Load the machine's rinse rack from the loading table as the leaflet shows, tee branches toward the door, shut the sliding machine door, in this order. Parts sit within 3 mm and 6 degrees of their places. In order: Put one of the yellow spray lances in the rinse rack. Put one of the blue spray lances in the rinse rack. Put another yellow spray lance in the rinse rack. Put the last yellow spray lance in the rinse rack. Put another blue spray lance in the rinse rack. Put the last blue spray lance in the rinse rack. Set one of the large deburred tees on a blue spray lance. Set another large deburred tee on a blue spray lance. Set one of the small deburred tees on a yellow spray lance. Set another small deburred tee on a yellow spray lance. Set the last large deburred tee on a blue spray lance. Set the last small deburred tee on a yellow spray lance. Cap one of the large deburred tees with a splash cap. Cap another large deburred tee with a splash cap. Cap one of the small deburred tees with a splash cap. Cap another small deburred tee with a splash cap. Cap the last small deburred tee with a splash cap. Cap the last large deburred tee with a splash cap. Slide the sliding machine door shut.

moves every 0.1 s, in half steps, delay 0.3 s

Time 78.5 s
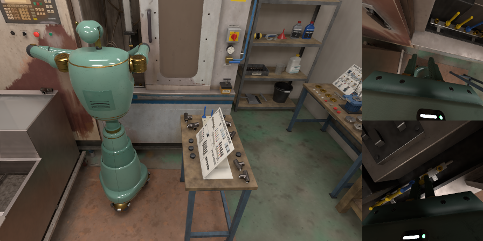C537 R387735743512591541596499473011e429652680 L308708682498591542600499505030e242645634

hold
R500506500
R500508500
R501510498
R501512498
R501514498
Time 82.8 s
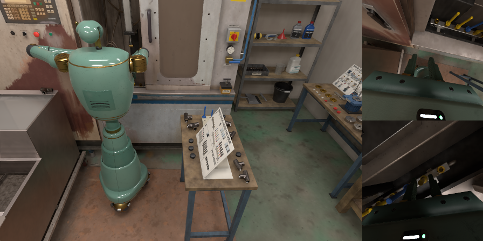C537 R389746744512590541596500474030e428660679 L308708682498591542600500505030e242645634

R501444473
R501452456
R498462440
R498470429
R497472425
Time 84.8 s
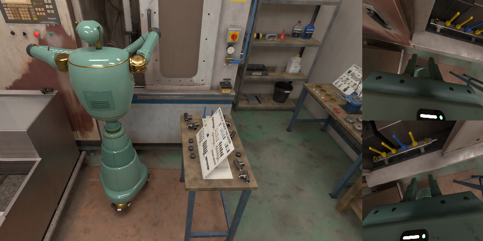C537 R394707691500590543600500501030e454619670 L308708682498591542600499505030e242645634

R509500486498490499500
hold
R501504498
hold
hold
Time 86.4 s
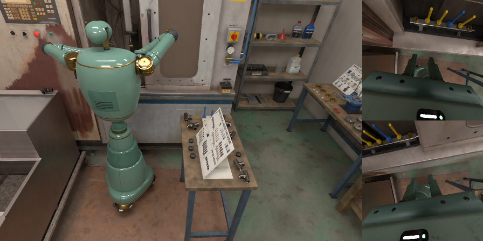C537 R426703677497591542600499508030e488616648 L335708689504591542600499491030e264645651

R501506496 B492448425
B492447423
B491446422
B491445421
B491445421
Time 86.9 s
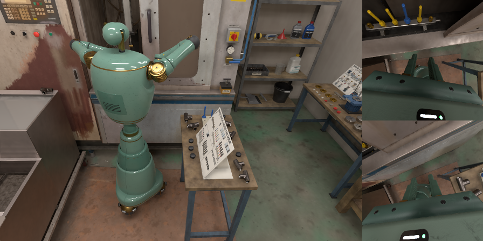C537 R472704656508591541598499482030e524616612 L387708690515591539594500466030e308645672

B491447423
B492449426
B493451429
B493454434
B494458439
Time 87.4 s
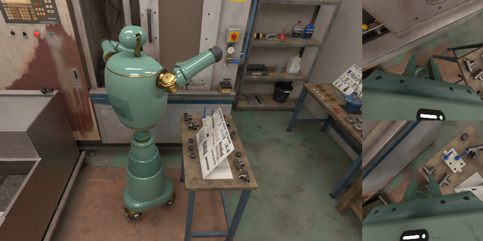C537 R515704618519591537589500454030e552616561 L444708676525591533580500440030e362645681

B495462445
B495467453
B496472460
B498477468
B499483477
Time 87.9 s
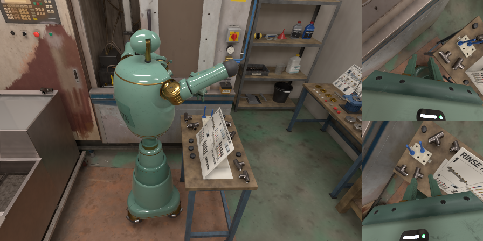C537 R541704579528591532576500435030e564616515 L486708652532591527564500423030e407645676

B499490485
hold
hold
hold
hold
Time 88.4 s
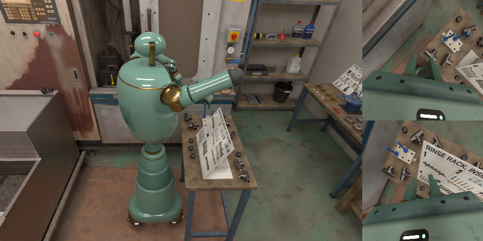C537 R550704560531591529568500427030e565616493 L503708638535591523555500417030e427645671

hold
hold
hold
hold
R500502500 L507506498
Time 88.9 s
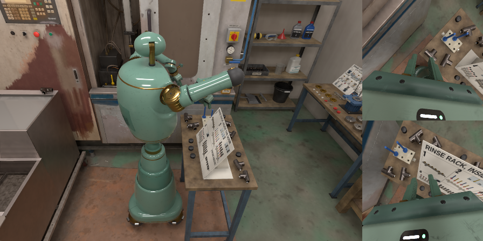C537 R549704560531591528568499427030e565616493 L502708638535591523555500416030e428645671

L519512494500502500500
L534524489500504500500
L547534487500504500500
L560540487500506500500
L569542486500506500500
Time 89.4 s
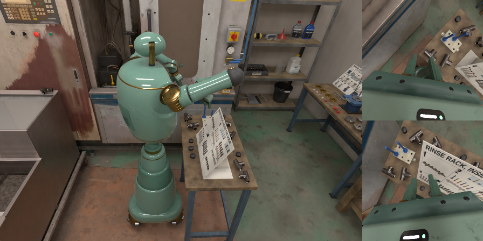C537 R549703560531591528568499427030e565615493 L504709637535591522554500416030e430645671

L571546485500506500500
L574548484501506498500
L575548486501508498500
L572548488500508500500
L570548487500506500500
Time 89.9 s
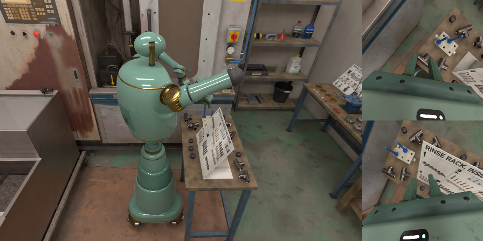C537 R549703560531591528568499427030e565615493 L520718634536591521550500414030e448649669

L570548487499506497500
L571548485499508497500
L569546484501508498500
L565542485501506498500
L555538488501506498500
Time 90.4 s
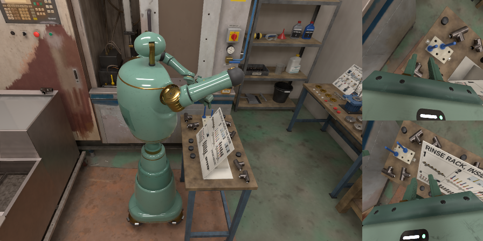C537 R550703560531591528568499427030e565615493 L540730631537591519545500411030e465657662

L539526493
L522516497
L509510499
hold
hold
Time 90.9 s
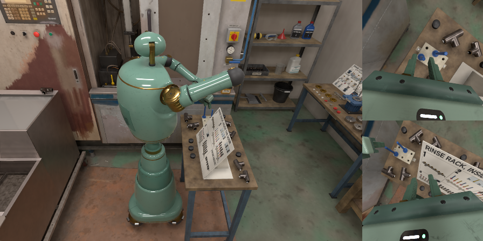C537 R550703560531591528568499427030e565615493 L555739628538591517540500408030e476664653

L500508500
L501516498
L501526496
L501534498499500502500
L499542497
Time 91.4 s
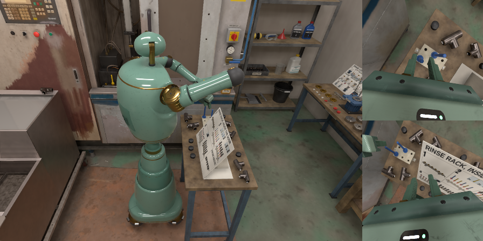C537 R549703560531591528568499427030e565615493 L557741627539591517540500408030e477665652

L499548497
L498546499
L500542500
L500532500
L498522499
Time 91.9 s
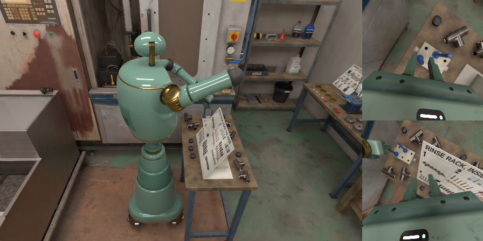C537 R550703560531591528568500427030e565615493 L557750627538591516540500408030e478670650

hold
L500508500
hold
hold
L498504499500502500470
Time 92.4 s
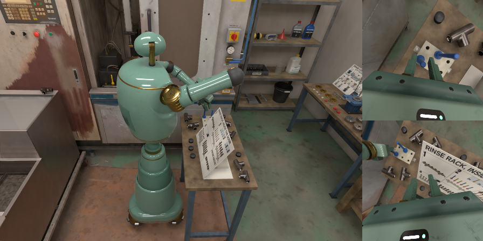C537 R549703560531591528568499427030e565615493 L557755627538591516540500408030e479674648

hold
hold
hold
hold
hold
L501496498
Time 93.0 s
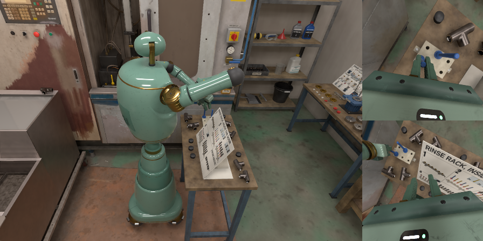C537 R549703560531591528568499427030e565615493 L557755627538591516539500408011e478674648

L501486498
L500466500
L498450499
L489440500500498500500
L480440503
L463446508500496500500
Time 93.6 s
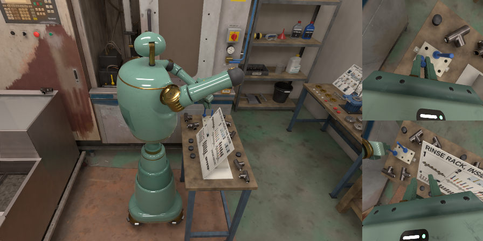C537 R550703560531591528568500427030e565615493 L557749627538591516539500408011e478671649

L447456511500494500500
R499508508 L434464513500494500500e450476538
R501510520 L428466512500494500500
R506516536500498500500 L427468514499494502500
R511522553500496500500 L426468516499492502500
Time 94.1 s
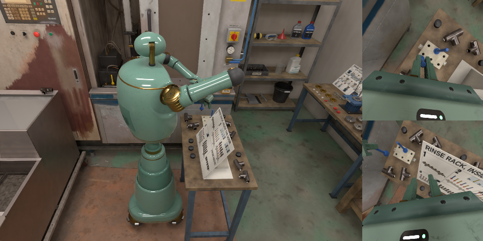C537 R550703560531591528568500427030e565616493 L548733628538591518542500409011e472660657

R513528566500496500500 L426466518500492500500
R515528576501496498500 L426466518500494500500
R513526581503496499500 L426468516499494502500
R515528582502496501500 L428468512499492502500
R517530578502494501500 L430468513502492501500
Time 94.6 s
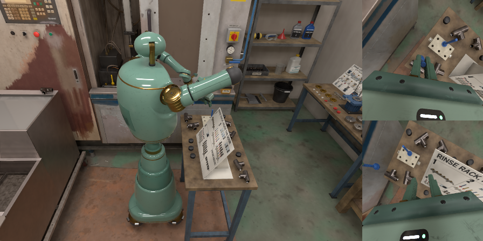C537 R552708573531591529570499428030e565619503 L528723632538591520548499412011e457653666

R518534574 L431468516502494501500
R521542567501496498500 L435472515499494502500
R526552558501496498500 L442476513499494502500
R532562552503496499500 L461486509
R536568547503496499500 L476494506500498500500
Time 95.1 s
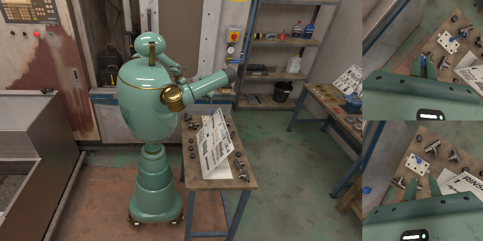C537 R557715594529591530572500431030e564627519 L510713636536591522552500415011e438647670

R537568545500496500500 L490500503500498500500
R534566546500496500500
R531560545503496499500
R527552537503496499500
R519538524
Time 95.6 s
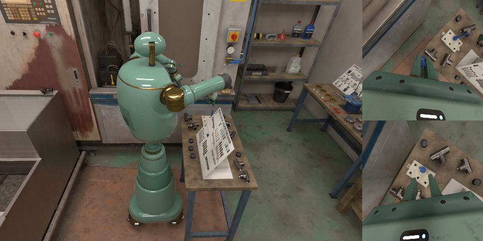C537 R565730608528591531575499434030e561641530 L502709638535591523555500416011e427645671

R510524512
R504514506
hold
hold
hold
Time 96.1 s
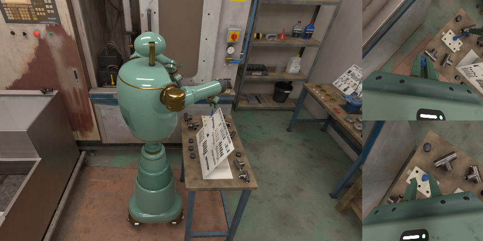C537 R570740616528591532576500435030e558652537 L502709638535591523555500416011e428645671

R501508498
R500514500
R500526500
R499536502
R499544502
R500550500
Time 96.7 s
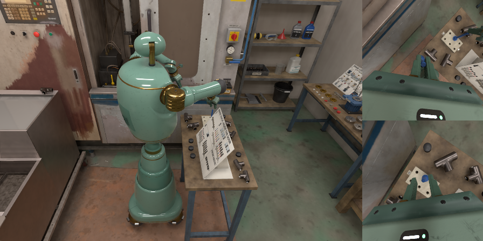C537 R570741616528590532576500435030e557654537 L502709638535591523555500416011e428645671

R498546499
R498540499
R498530499
R498520499
hold
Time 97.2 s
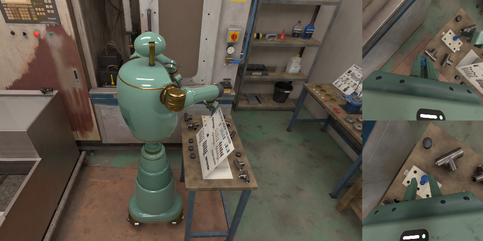C537 R570752616528591532576500435030e555662539 L502709638535591523555500416011e428645671

R500506500
hold
hold
R498506499500500500470
hold
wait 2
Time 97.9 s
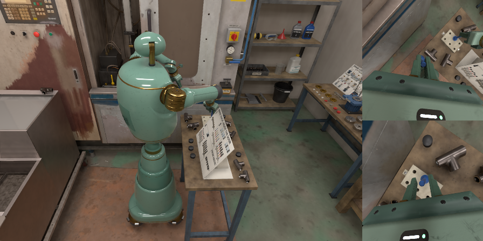C537 R570755616528590532576500435030e554665539 L502709638535591523555500416011e428645671

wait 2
R501496498
R501484498
R501466498
R497452497
R487444489
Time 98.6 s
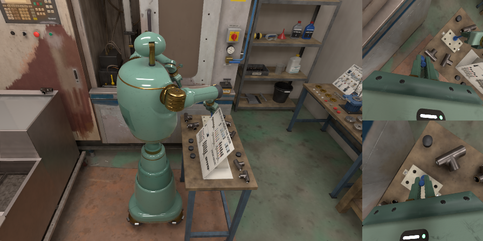C537 R570754616528590532576500435011e554664539 L502709638535591523555500416011e428645671

R477444481
R467448473
R457454466
R451458459
R450460457
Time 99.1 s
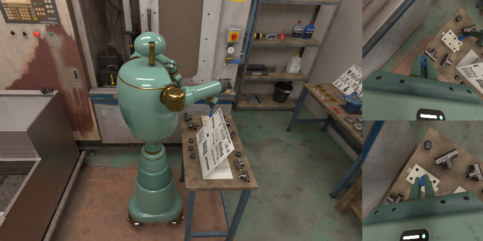C537 R567739613528590533576500435011e558652536 L502709638535591523555500416011e428645671

R449460458
R448460460
R454462456
R459464447497502501500
R471466439498506499500
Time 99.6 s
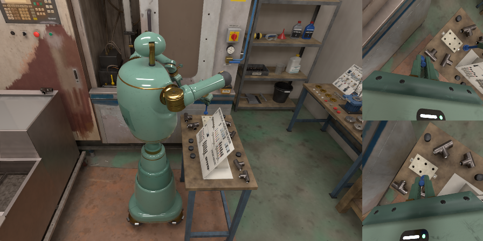C537 R554726603528590533576500435011e561638530 L502709638535591523555500416011e428645671

R482466432500506500500
R490468428499506502500
R490470426497508501500
R488472426498508499500
R488472428498508499500
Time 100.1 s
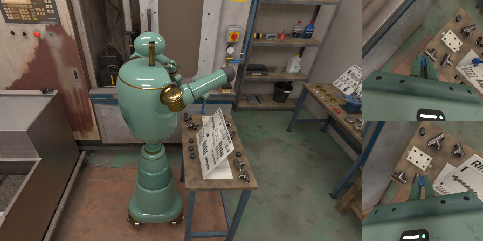C537 R546715587529590532574500433011e562626522 L502709638535591523555499416011e428645671

R489474435500506500500
R492478446500506500500
R494486462
R498494476
R500500489497502501500
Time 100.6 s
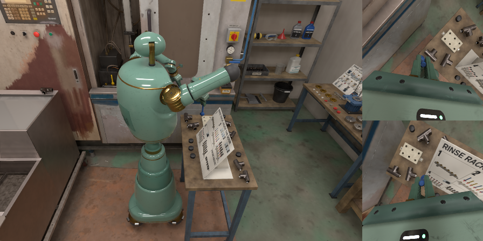C537 R543706569531590530570500428011e564617508 L502709638535591523555499416011e428645671

R499504496
R500506500500500500500
hold
hold
hold
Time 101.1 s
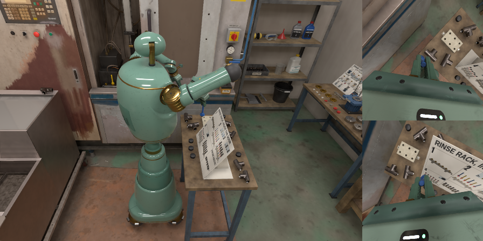C537 R543704565531591528568499427011e564614502 L502709638535591523555500416011e428645671

B500503504
B500508512
B500514520
B501520528
B501526536
B500531544
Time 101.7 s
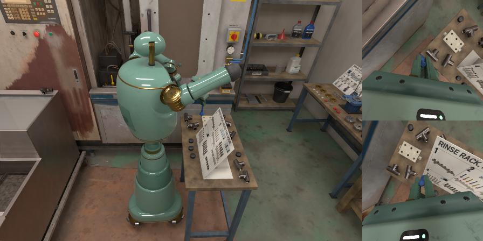C537 R542704568530591530570500429011e563615505 L499709640534591524557500418011e425645672

B500536551
B500541557
R496504501 B499545562
B499547567
B499550571
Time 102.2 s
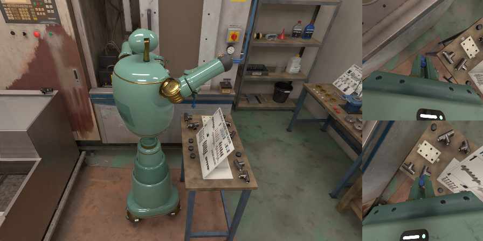C537 R527704595525591534581500441011e559615533 L473709660530591529569500428011e398645678

B499552573
B498554575
B498555576
B499555577
B499553575
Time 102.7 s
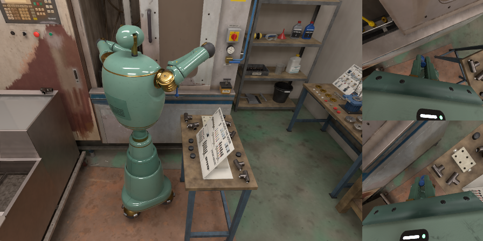C537 R493704632516591539593499463011e541615580 L425709681522591535585500448011e349645679

B498552573
B499550570
B499547566
L501504498 B499544562
B500539555
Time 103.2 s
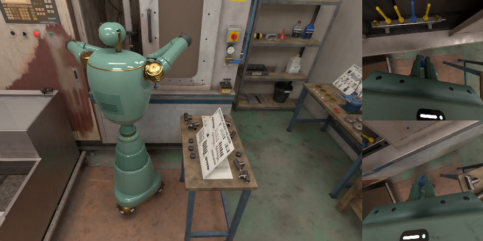C537 R447704661505591542600499490011e507615624 L368709689512591540596499473011e295645666

B500534549
B500530542
B500525535
B500519527
B500513519
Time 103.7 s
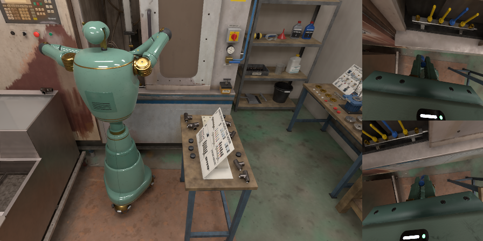C537 R409704674496591542599499512011e474615652 L325709685503591542600499494011e257645646

B501507510
hold
hold
hold
hold
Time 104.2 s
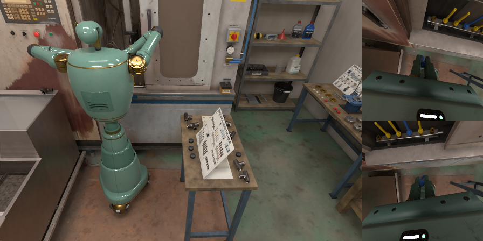C537 R394704677493591542598499519011e458615661 L310709681500591542600499502011e243645636

hold
hold
hold
R501502498 L506502502500496500500
L509504505500492500500
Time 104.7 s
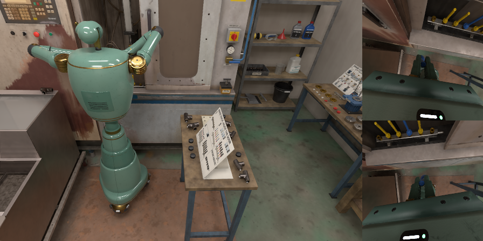C537 R395704677493591542598499519011e458615661 L311709681500591542600500502011e243645636

L514506514500486500500
L519510519500480500500
L525510524500474500500
L529510527500472500500
L530510528500470500500
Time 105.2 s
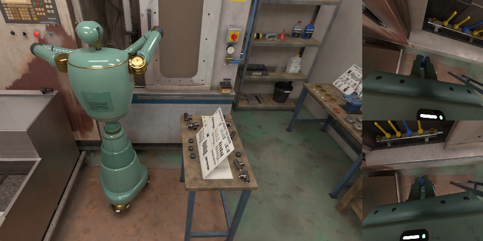C537 R395703676493591542598499519011e459614661 L313709684497591542600499510011e246645640

L530510528500470500500
L530510528502470501500
L530510530502470501500
L530510528500470500500
L533510527500470500500
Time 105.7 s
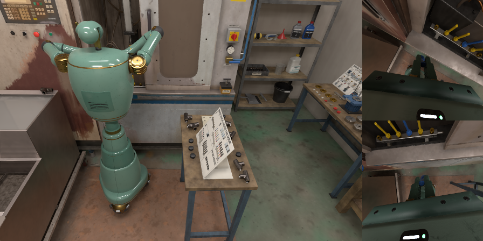C537 R395703677493591542598499519011e458614661 L321710691485591539593500536011e258645654

L533510527500470500500
L531510526500470500500
L529512527500470500500
L525514530500472500500e551496523
L518516538503478499500
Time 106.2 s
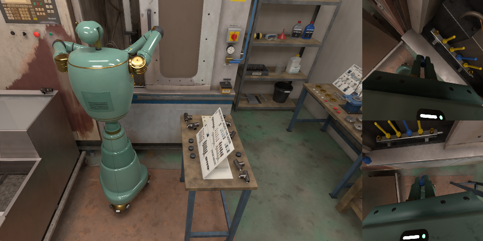C537 R395703677493591542598499519011e458614661 L330712699474591533579500561011e273646664

L509516546503484499500
L498518554500490500500
L489526562500496500500
R500506500 L482526568
L482526568
